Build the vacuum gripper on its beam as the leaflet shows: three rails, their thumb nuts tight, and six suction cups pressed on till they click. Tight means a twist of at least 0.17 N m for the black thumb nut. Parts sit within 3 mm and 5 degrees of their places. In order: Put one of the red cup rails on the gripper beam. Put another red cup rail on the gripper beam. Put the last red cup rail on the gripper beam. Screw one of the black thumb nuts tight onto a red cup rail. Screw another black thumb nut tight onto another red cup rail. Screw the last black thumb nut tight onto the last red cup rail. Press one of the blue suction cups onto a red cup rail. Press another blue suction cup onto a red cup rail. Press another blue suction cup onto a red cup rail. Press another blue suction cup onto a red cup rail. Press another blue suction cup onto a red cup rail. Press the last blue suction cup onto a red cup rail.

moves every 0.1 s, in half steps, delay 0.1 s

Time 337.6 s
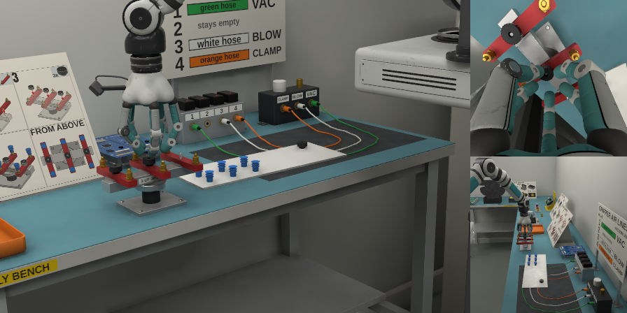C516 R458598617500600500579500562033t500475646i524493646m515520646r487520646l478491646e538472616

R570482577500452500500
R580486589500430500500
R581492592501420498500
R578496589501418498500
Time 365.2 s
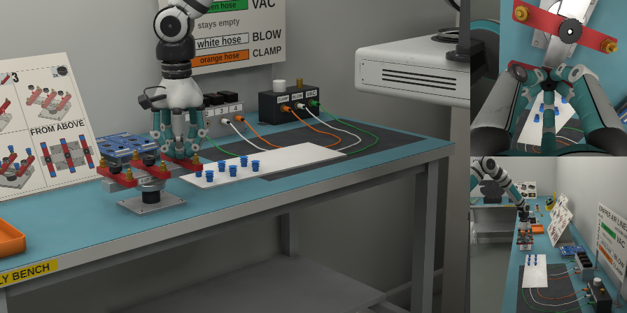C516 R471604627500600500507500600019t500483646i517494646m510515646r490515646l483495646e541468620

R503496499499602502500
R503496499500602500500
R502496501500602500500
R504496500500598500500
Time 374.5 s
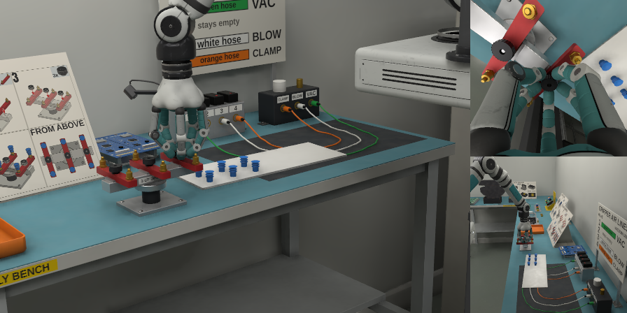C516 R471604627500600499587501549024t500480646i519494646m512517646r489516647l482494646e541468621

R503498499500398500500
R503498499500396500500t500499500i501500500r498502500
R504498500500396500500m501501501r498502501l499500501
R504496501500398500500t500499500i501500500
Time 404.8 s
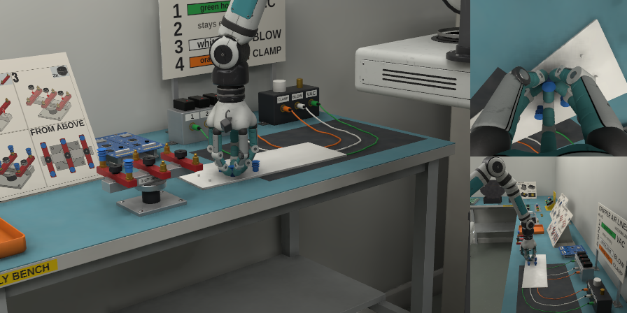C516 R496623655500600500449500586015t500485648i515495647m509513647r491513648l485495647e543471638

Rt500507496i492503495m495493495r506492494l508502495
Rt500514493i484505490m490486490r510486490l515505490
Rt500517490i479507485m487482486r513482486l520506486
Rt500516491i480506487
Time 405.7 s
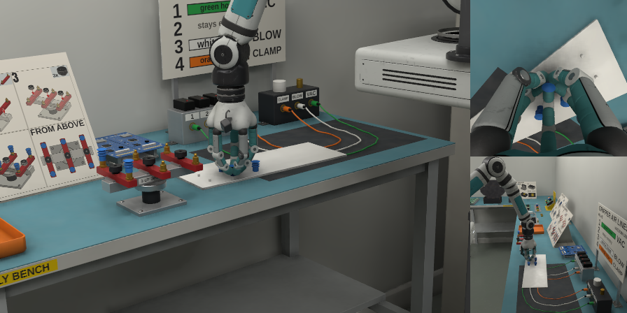C516 R496623655500600500449500586011t500487646i511496646m508512646r492510646l487496646e543471638

R502470501
R503450499
R500434494
R487422476500498500500
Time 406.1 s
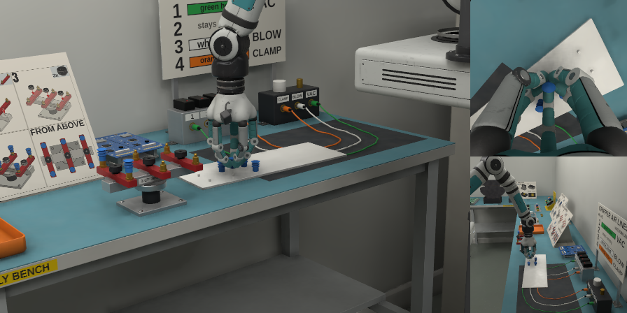C516 R496617655500600500449500586012t500487647i512496646m508512646r491511646l486496646e546467637

R475418457500496500500
R460426434500496500500
R450442416498496499500
R445458407498494499500
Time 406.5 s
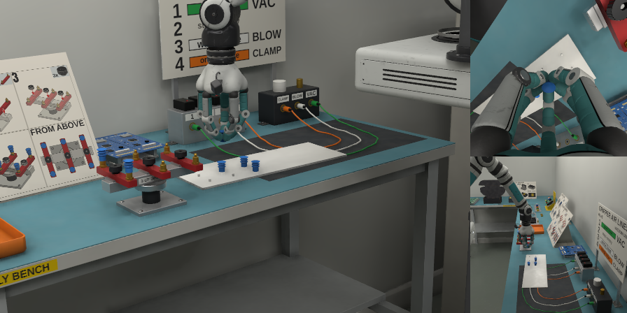C516 R490600646499600501447499585012t500487647i513496646m508512646r491511646l486496646e553458629

R442472404500494500500
R440482401500496500500
R441490399500496500500
R446498410497496501500
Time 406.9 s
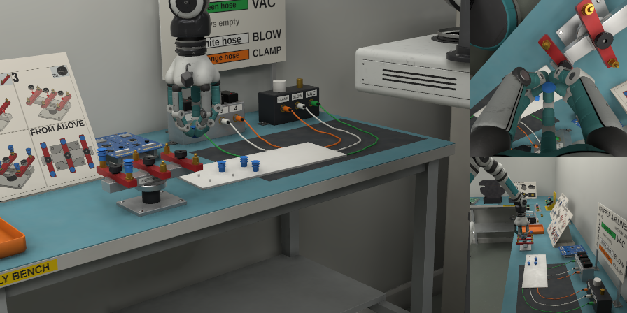C516 R476593625500600501444500583012t500487647i513496646m508512646r491512646l486496646e549459619

R456504424497496501500
R468506443
R480506463
R492504482m487484487r513483487l520504487
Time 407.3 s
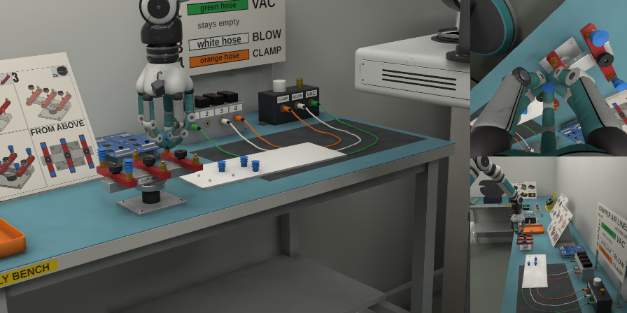C516 R466594607500600500442500581012t500487647i513496646m508512646r491512646l486496646e544465611

hold
hold
hold
R502508501497498501500
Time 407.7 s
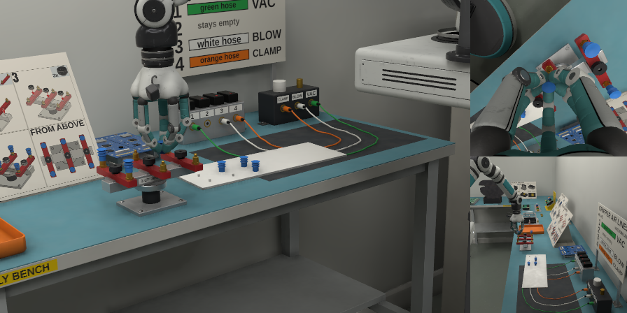C516 R464595605500600500442500581012t500487647i513496646m508512646r491512646l486496646e543466610

R501520503
R501520503497500501500
R502514501
R504512500
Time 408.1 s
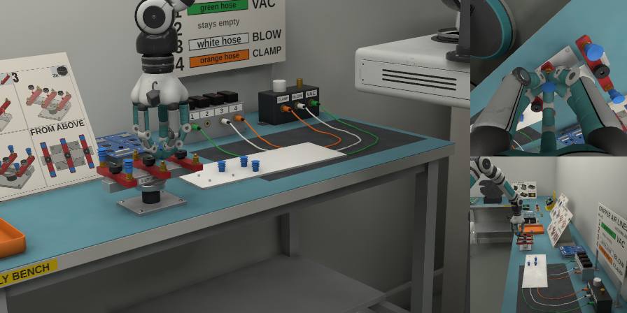C516 R464598605499600498441501581012t500487647i513496646m508512646r491512646l486496646e541468610

R503510499
R502514501
R502514501
R504514501t500516490m488484488r514484487
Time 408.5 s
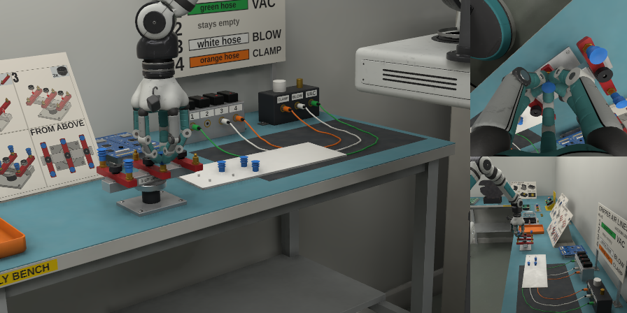C516 R464600605499600498441501581012t500487647i513496646m508512646r491511646l486496646e540469610

hold
R502514501
hold
R504512501t500515491i481507487m488483488r513483487l519506488
R504508501
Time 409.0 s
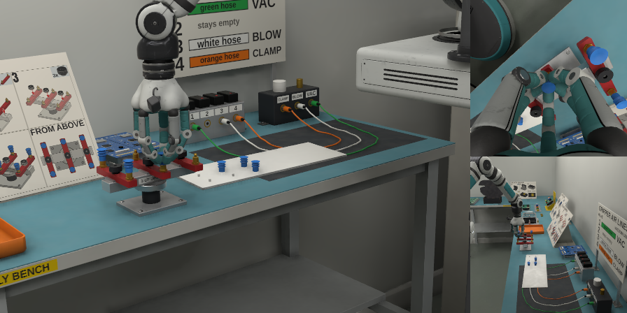C516 R464601605499600498441501581012t500487646i513496646m508512646r491511646l486496646e540470610

R502502501
R502496501
R504492501
hold
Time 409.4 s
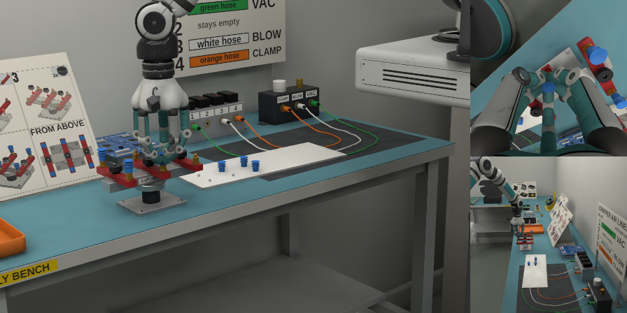C516 R464600605499600498442501581012t500486647i513496646m508512646r491511646l486496646e540469610

R502492501
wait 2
R502494501t500508496i490503494m493491494r507491494l510503494
Rt500501500i499500500m500499500r500499500l501500500
R502496501t500499500i501500500m500501500r500501500l499500500
hold
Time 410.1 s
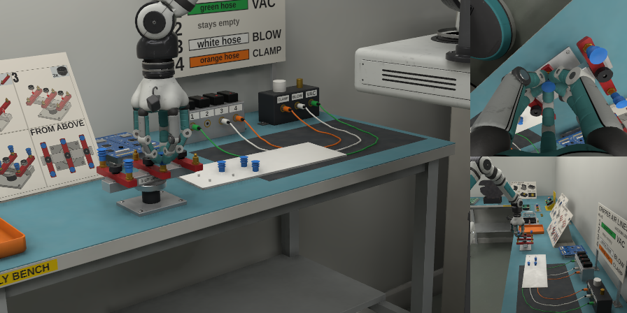C516 R464600605499600498441501581013t500485647i514495647m509512647r491512647l485496646e540469610

Rt500500499i500500499m500501499r500501499l500500499
R504496500t500500499i501500499m501501499l500500499
R504482500t500496499i505499499m503504499r497504499l496499499
R504470501t500493499i507498500m504504500r497505500l493498500
R506466507t500495500i505499501l495498501
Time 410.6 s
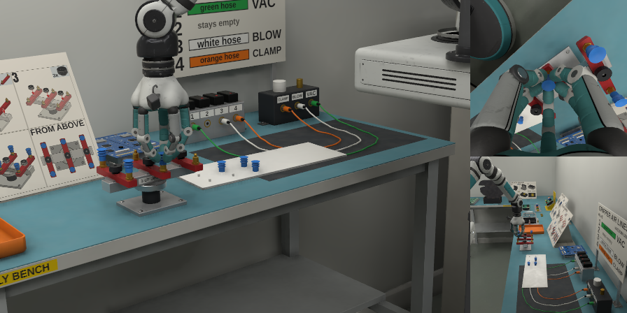C516 R464599605499600498441501581018t500483647i516494646m510514646r489514646l483495646e541468611

R511470517r499502501
R520476539l500500501
R531486565502498501500l501500500
R541494592
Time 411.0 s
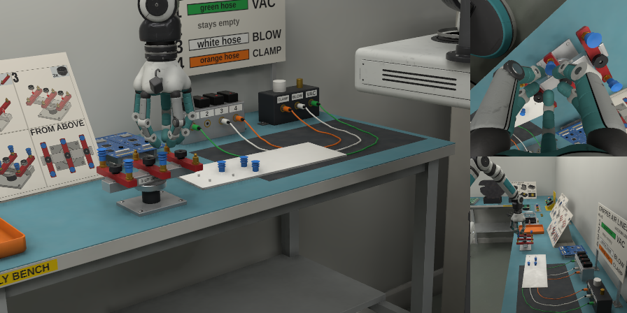C516 R466593610499600498441501581028t500478647i521493647m513517646r487518647l478493647e545464613

R548500607501496498500
R551508615501496498500
R551516615502496501500
R550526612502496501500
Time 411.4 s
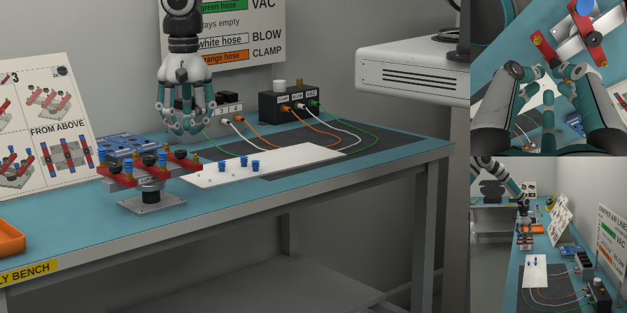C516 R475593633499600498439501580028t500478647i521493647m513517646r487518647l479493647e549460623

R549534610503496499500
R545544598503496499500
R537550580503496499500
R525546554
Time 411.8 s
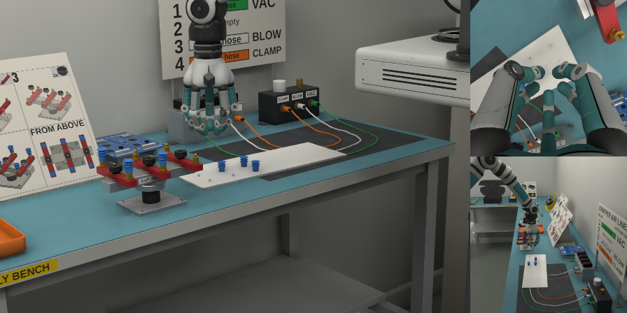C516 R486601657499600499437500578028t500478647i521493647m513518646r487518647l479493647e550462635

R516534532
R510516514
hold
hold
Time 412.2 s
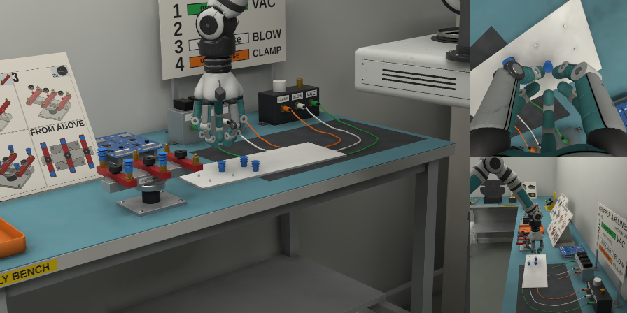C516 R489609665500600500436500577028t500478647i521493647m513518646r487518647l479493647e548466640

R503498499
R503502499
R503518499
R503536497
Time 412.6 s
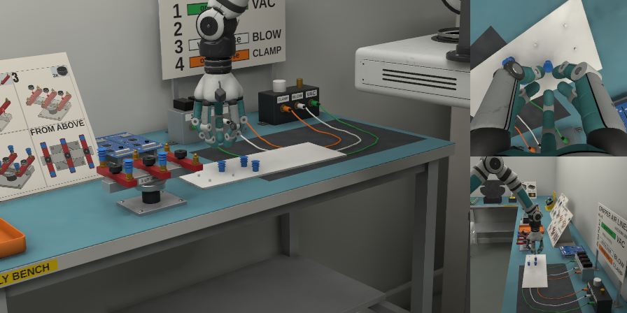C516 R489610665500600500436500577028t500478647i521493647m513518646r487518647l479493647e548466640

R505546498
R503548499
R502538501
R504526501
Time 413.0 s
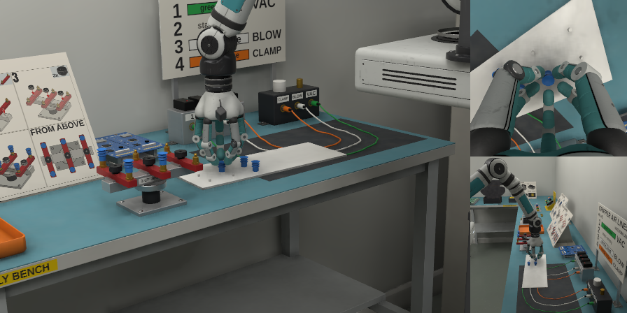C516 R489619665500600500436500577028t500478647i521493647m513518646r487518647l479493647e543472642

R504512500
hold
hold
hold
Rt500504500i496501500m498498501r502497500l504501500
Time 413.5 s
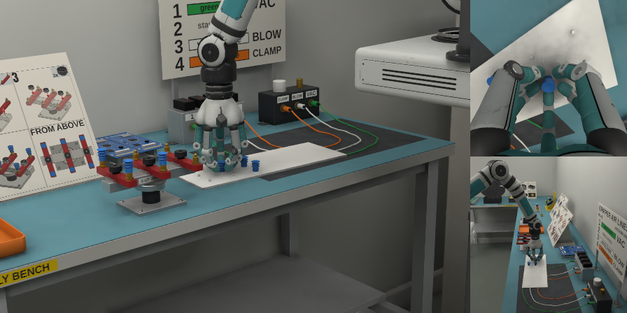C516 R490623665500600500436500577028t500478647i521493647m513518646r487518647l479493647e542475643

Rt500505500i494502500m497497501r503496500l505502500
Rt500505500m497496500r503496500l505502500
Rt500505500i494502500m496495500r504495500l505502500
Rt500505500i494502500m496495500r504495500l506502500
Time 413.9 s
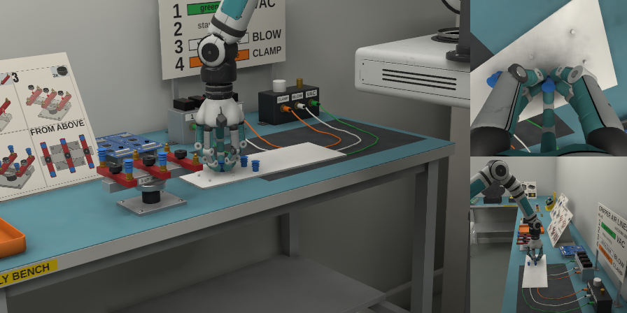C516 R490623665500600500436500577019t500483647i516495647m510514647r490514647l484495647e542475643

Rt500505500i494502500m497495500r502497500l506502500
Rt500503498i495502497m497496497r503495497l505501497
Rt500509495i487504492m492489492r508488492l512504492
Rt500514491i480506486m488484487r513482486l519506486
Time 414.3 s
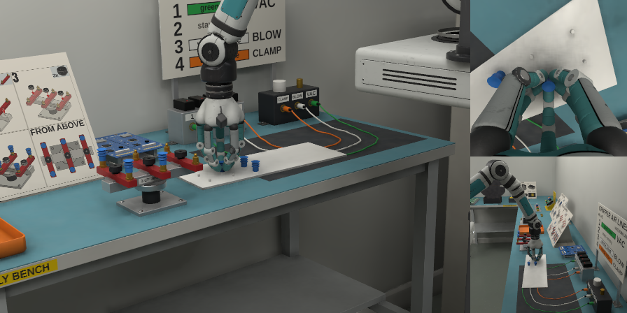C516 R490623665500600500436500577014t500485647i514496648m509512648r491512648l486496648e542475643

Rt500516491i478507485m487483486r514481485l521507486
Rt500515491
Ri480506486l518506488
Rm489485488l517506489
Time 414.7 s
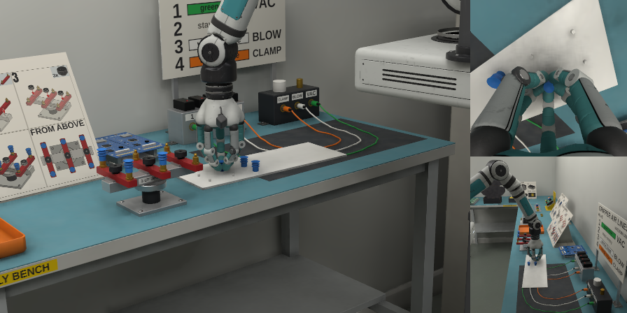C516 R490623665500600500436500577010t500487646i512497646m507510646r491511647l489496646e542475643

Rr514483486
hold
R502492501
R502480501
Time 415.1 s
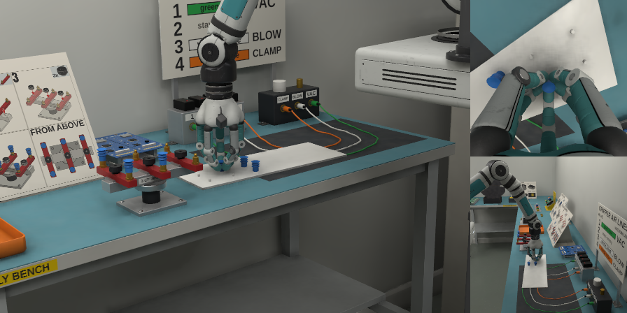C516 R489623665500600500436500577011t500486646i513497647m508511646r492512647l488496646e542475643

R503464499
R503444497
R493428489
R479418477500498500500
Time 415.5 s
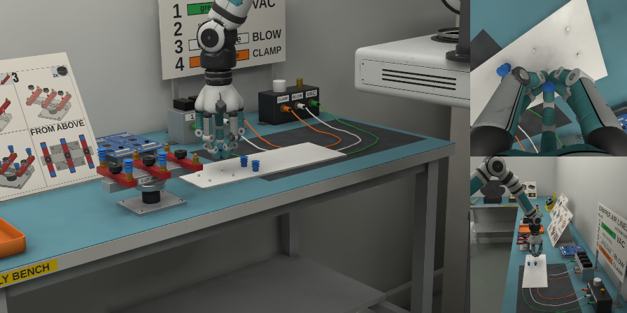C516 R489613664500600500436500577012t500486646i513496647m508511646r492512647l487496646e545470641

R460422459500496500500i478505486m487483487l519507487
R440434442500494500500
R428450431500494500500
R423464425500496500500
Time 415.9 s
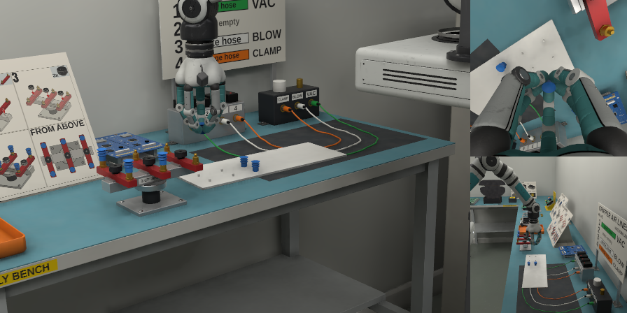C516 R478598654500600500433499575012t500486646i513496647m508511646r492512647l487496647e548463634

R422476422500496500500
R420486422500494500500
R423494425497494501500
R432500435497496501500
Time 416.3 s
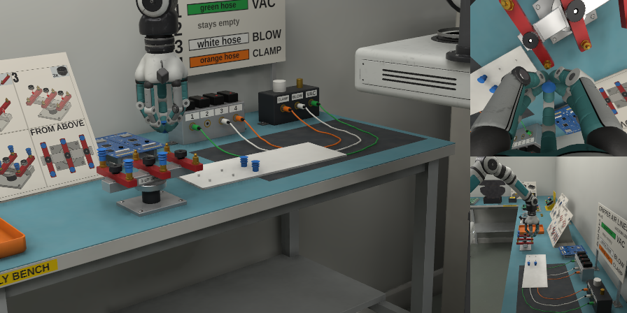C516 R460593637500600501431500572012t500486646i513496647m508511646r492512647l487496647e542468625

R448504449
R464508463
R480506478
hold
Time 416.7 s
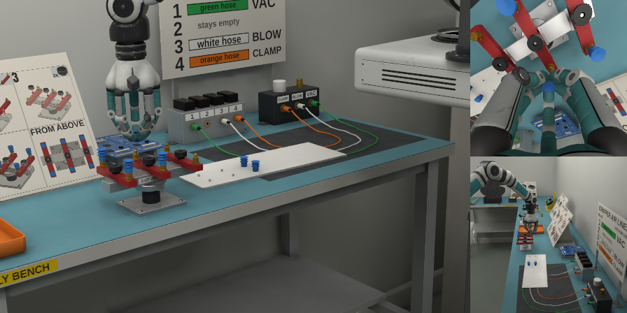C516 R449595627500600500430500571012t500486646i513496647m508511646r492512647l487496647e535477620

hold
hold
R504508501499498502500
R506518502499498504500
